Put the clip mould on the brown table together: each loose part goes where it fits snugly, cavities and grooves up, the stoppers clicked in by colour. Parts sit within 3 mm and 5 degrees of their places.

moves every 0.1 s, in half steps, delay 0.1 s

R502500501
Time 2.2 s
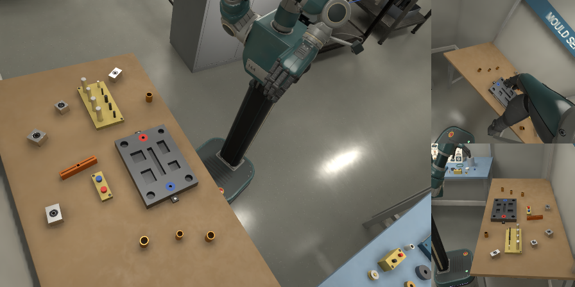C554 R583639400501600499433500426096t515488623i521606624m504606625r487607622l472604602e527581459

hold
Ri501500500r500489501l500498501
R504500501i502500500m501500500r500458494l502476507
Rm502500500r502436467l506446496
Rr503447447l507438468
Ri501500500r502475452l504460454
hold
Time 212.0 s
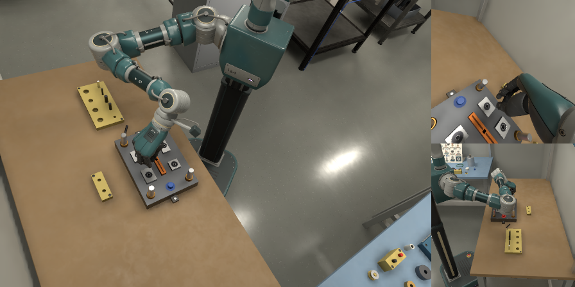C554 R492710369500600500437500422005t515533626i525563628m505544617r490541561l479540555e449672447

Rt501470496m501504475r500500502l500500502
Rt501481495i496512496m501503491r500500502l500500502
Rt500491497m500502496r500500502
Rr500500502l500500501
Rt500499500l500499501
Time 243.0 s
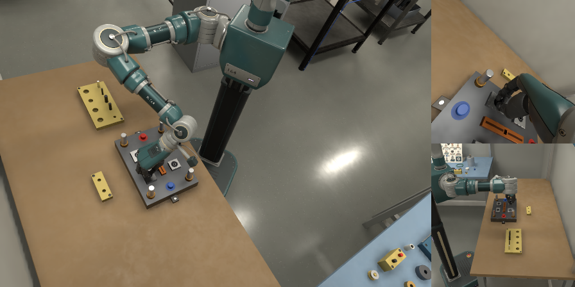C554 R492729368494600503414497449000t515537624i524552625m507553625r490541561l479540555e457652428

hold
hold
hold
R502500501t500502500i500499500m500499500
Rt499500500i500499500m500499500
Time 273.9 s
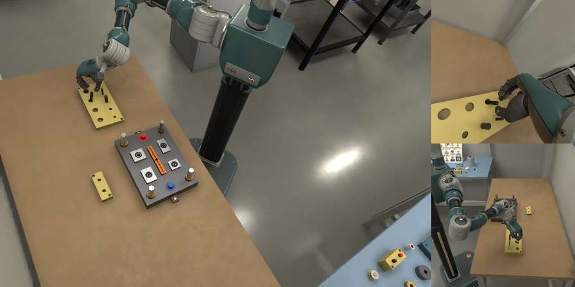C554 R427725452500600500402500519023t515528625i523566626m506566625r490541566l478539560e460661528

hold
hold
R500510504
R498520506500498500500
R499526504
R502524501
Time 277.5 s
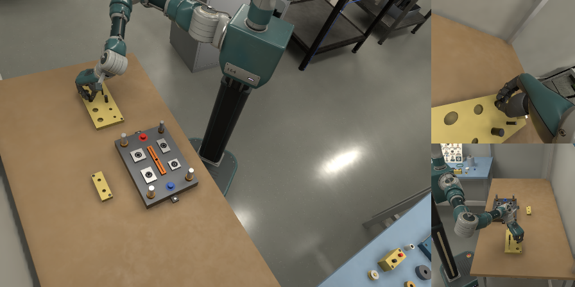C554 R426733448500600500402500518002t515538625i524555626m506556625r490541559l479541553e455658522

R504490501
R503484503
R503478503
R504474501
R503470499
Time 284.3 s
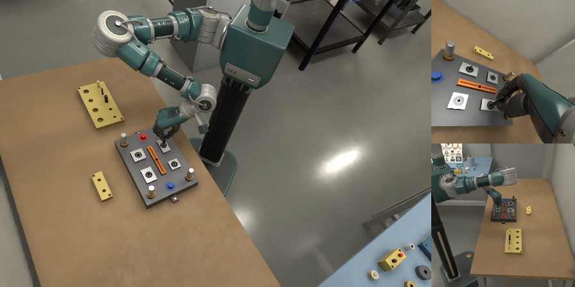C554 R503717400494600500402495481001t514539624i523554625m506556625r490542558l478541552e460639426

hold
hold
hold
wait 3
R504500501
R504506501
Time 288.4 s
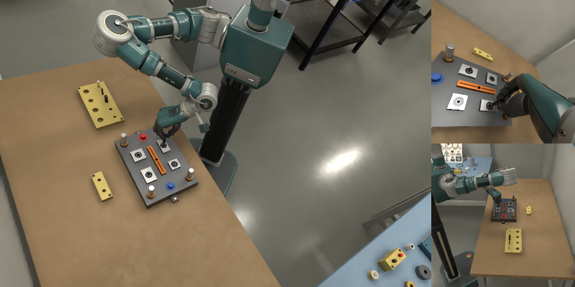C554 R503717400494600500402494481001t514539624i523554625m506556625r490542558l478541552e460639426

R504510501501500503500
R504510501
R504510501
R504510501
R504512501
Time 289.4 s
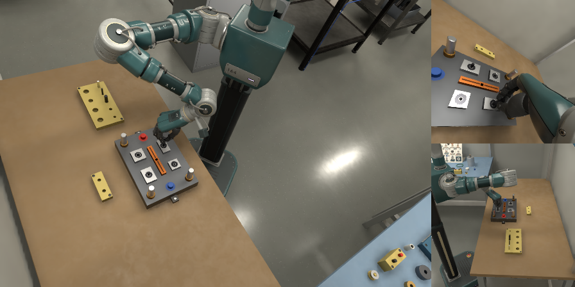C554 R503723400493600501402493481001t514539624i523554625m506556625r490542558l478541552e461643424

R499506502e499498502
R502508501500500500500e500502500
R504510501e500508500
R504510500
R504510501
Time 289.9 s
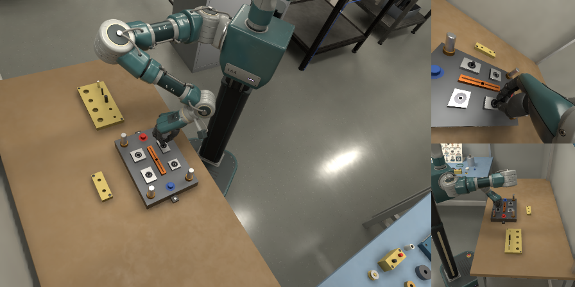C554 R502725400493600501402493481001t514539624i523554625m506556625r490542558l478541552e461644423

R504508501
R504510501
R502510501
R502510501
R502510501
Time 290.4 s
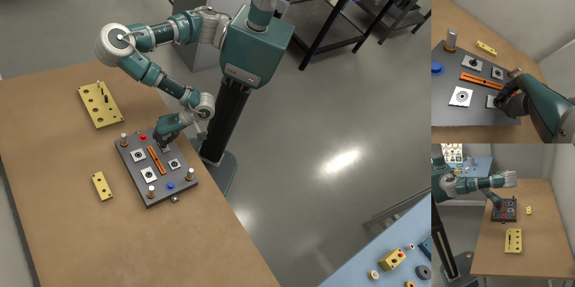C554 R503728400493600501402493481001t514539624i523554625m506556625r490542558l478541552e461645423

R504508501
R504506501
hold
hold
hold
hold
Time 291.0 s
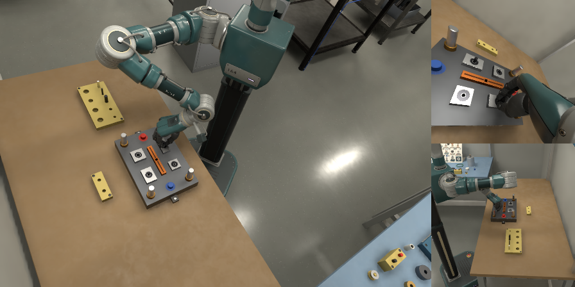C554 R503729400493600501402493481001t514539624i523554625m506556625r490542558l478541552e461647422

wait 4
Rt501504499i500498499m500498499
Rt500501500i500499500m500499500
Rt500499500i500501500m500501500
Rt500498500i499502500m500502500
Rt500497500i499502500m500503500
Rt500496500i500503500m500503500
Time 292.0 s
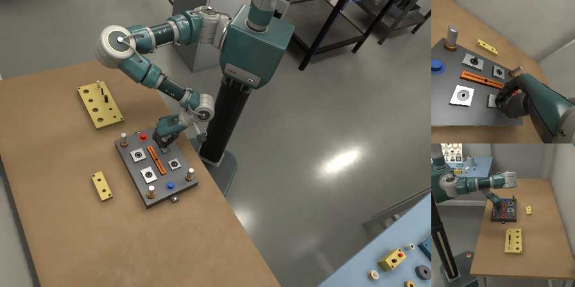C554 R503729400493600501402493481004t514538624i523556626m506558625r490542558l478541552e461647422

Rt500491500i500509500m500508500r500499502l500499502
Rt501490500i500509499m500506500r500497503l501498503
Rt501491500i500506500m500503500r500499506l501499506
R502498501t501498500
R502496501t500501500i501499500l500500503
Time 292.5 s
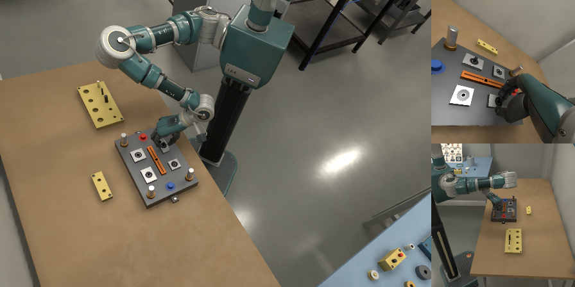C554 R503730400493600501402493481023t515527624i523565625m506565625r490540562l479539557e461647422

R502490501m501500500r500500502l500500502
R502480501i500499500r500500502
R502470501
R492462499500496500500t500498500i500503500m500503500r500500501
R475454497500488500500
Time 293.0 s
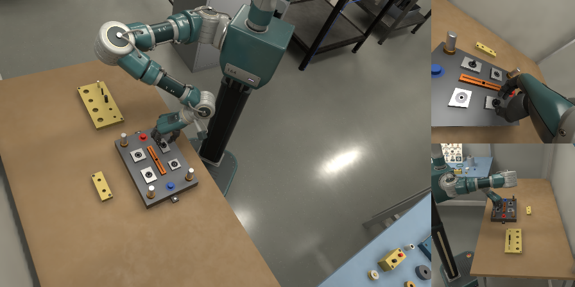C554 R502725400493600501402493481020t515529624i524564626m507564625r490541566l478539559e461645423

R451454494501480498500
R426462493499474497500t500499500e445460612
R408470495499470497500
R401476496499468497500e443504660
R400482505499468497500e452544676
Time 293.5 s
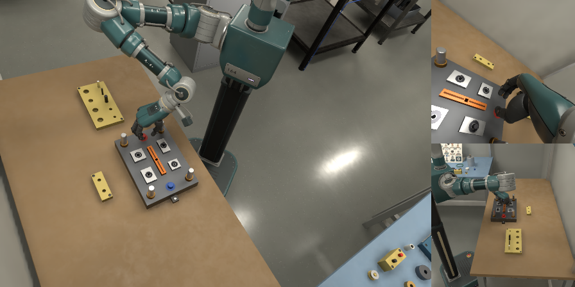C554 R481714398495600500409496458025t515527624i524567625m506567625r490540566l478539560e446636455

R400486515498468499500e469562683
R401492529498468499500e493570681
R405494543500468500500e512564676
R413496559500470500500
R423498573500470500500
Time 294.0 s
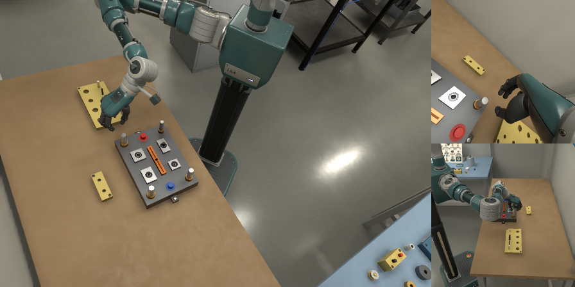C554 R458712405497600499423497436025t515527624i524567625m506567625r490540566l478539560e443649492

R438504583498468499500
R450506592498468499500e584558643
R462510599500468500500e592550623
R474514601500468500500e596534607
R483520601503468499500e592518591
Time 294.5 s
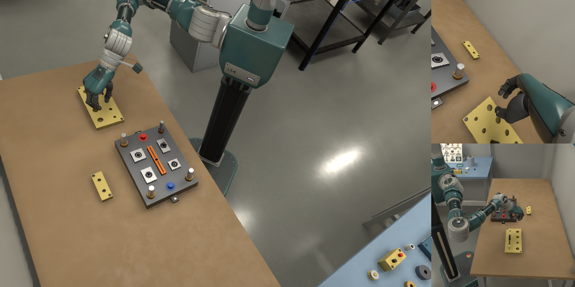C554 R443714428499600498444498417025t515527624i524567625m506567625r490540566l478539560e461663530

R489526596503470499500e584506573
R494532579500472500500e566498551
R497540559500478500500e545496532
R500540534502484501500e522498515
R501534513e506502502
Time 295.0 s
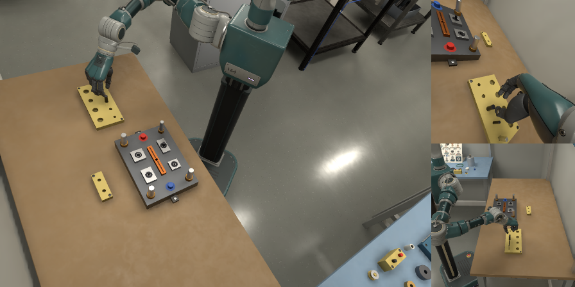C554 R441724450500600499467499406025t515527624i524567625m506567625r490540566l478539560e481665547

R502522501
hold
hold
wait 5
R501500496
hold
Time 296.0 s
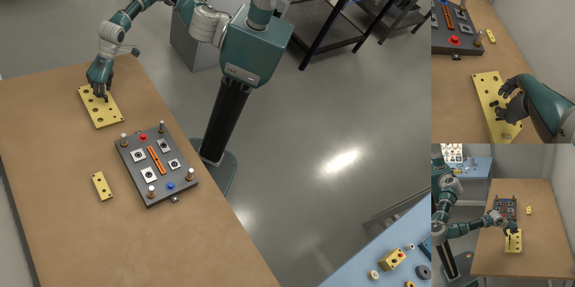C554 R441726451500600500467500405025t515527624i524567625m506567625r490540566l478539560e481665547

hold
hold
R503508499
R503516499501500498500
R503522499
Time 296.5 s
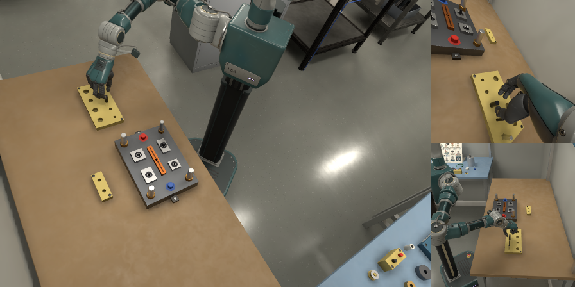C554 R441728450500600500467500405025t515527624i524567625m506567625r490540566l478539560e481665547

R503522499
R503520499
R503516499t500503500i500497500m500497500
R503512499t500505500i500495500m500495500
R501506498m500495500
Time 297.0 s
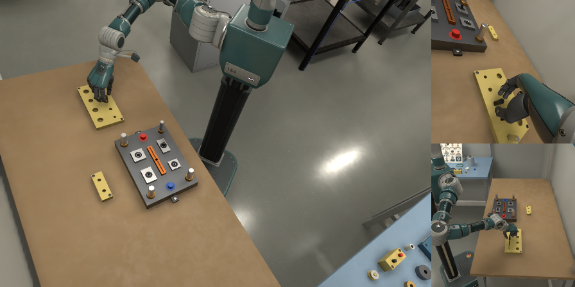C554 R441733450501600500467500405021t515529624i524565625m506565626r490540566l478539560e480665546

Rt500504500i500495500m500494500
Rt500504500i500495500m500494500
R503500499t500504500i500495500m500494500
Rt500504500i500495500m500494500
Rt500504500i500495500m500494500
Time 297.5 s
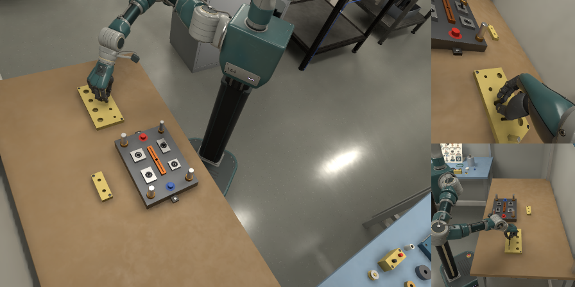C554 R441733450500600500467500405008t515534624i524558626m506557626r490540566l478539560e479665546

Rt500499500i500494500m500499499
Rt500502499i499499499m500498498
Rt500508498i499498499m500497498r500500499l501500499
Rr500500497l501500497
R503492499t501508498e504506501
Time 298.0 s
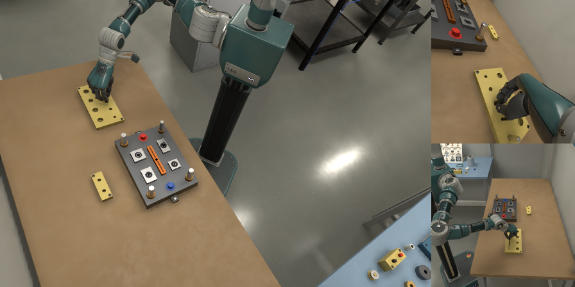C554 R441734450500600500467500405005t515535625i524556626m507555626r490540565l479539559e479665546

R503482499i499497499m499496499r500500497
R503470499m499495498r500500497l500500498
R501460498l500500498
R502450494500502500500
R501440485499504502500m500497498r500501498l500501498e498500499
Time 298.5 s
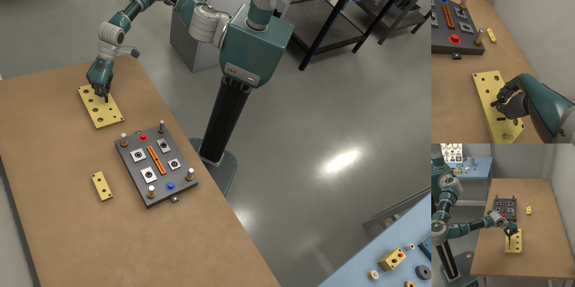C554 R440727450500600500467500406005t515535624i524556626m506555626r490540561l479539555e481665547

R503434465499508502500e480502486
R503432441500510500500e456500470
R509442420500510500500
R512454406500512500500
R521468399497512501500
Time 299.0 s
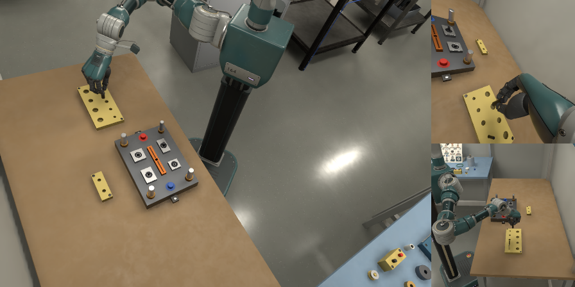C554 R441711437500600499460499408005t515535624i524556626m506555625r490541559l478540554e473664541

R530478398497512501500
R542488401499512502500
R552494404499512502500
R562498410497512501500
R568500417498514499500
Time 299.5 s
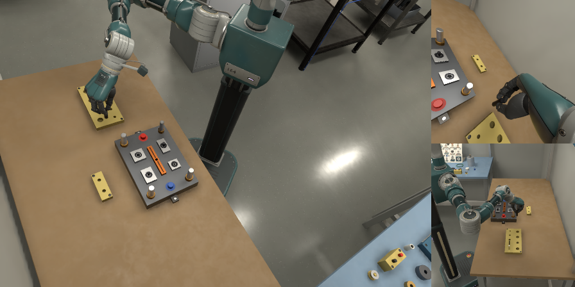C554 R451707410498600498450497413005t515535624i524556626m506555625r490541559l478540554e452656518

R575502426498514499500
R583506433497512501500
R586510443499512502500t500507498i499496498m500496499r500501499l500501499e478470378
R583514450499512502500t500508497i499495498r500501498
R568518462497510501500t500509497l500501498
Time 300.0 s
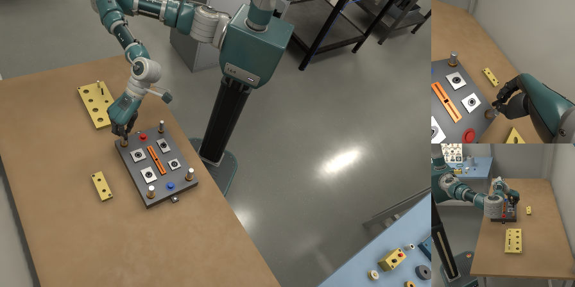C554 R471708392497600497440496420005t515535624i524556625m506555626r490542559l478541553e442649486

R554526476498506499500r500501498
R530526490
R511522498500502500500t500506499i499497499
R504512501r500500501l501500501
R504504501
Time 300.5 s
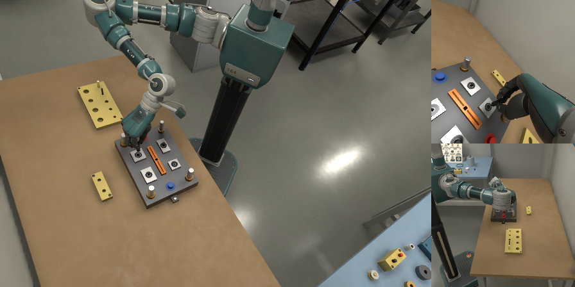C554 R480715387497600496437495423005t515535624i524556625m506555626r490543557l478542552e442648468

Rm500497499l501499501
hold
hold
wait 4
R503498503
hold
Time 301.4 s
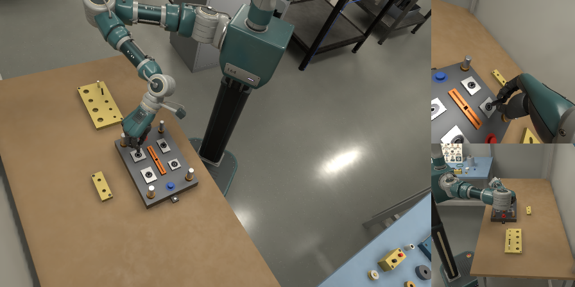C554 R480715387497600496437495422005t515535625i524556625m507555626r490542558l479541553e442648468

hold
hold
R504500501502500501500
R504504501504500501500
R504508500504500501500
R504512500504500501500
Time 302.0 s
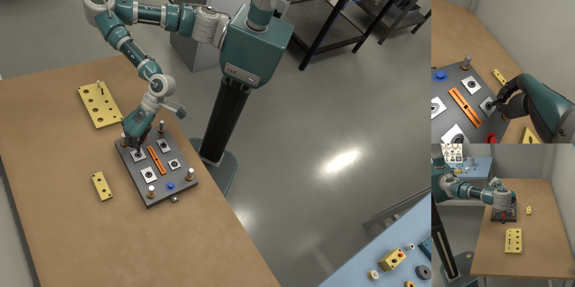C554 R480715387497600497437496422005t515535625i524556625m507555626r490542558l479541553e442648467

R502510501504500501500
R502510501504500501500
R504510501503500503500e502496490
R504510501
R504508501502500501500
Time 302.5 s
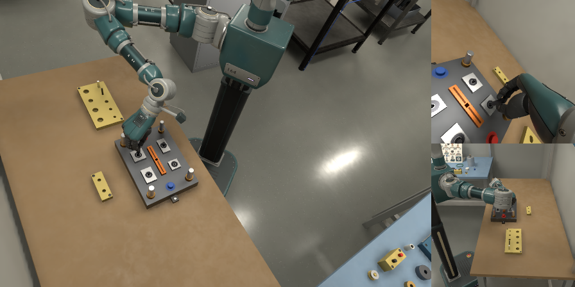C554 R480718387496600501437498422005t515535625i524556625m507555626r490542558l479541553e443649464

R504508501
R504510501
R502510501
R502508501
R500506500m499496498r500500501
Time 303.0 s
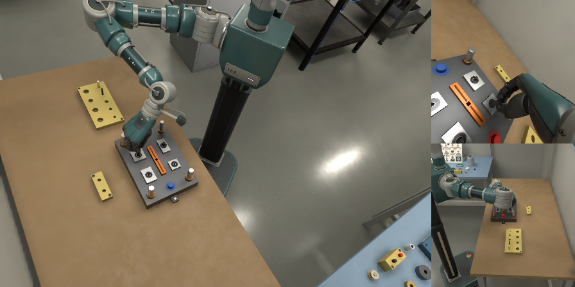C554 R481721387495600502437498422005t515535625i524556625m507555626r490542558l479541553e443649463

R500506500
R502508501
R502498501
Rt501507497i500497499r500500499
hold
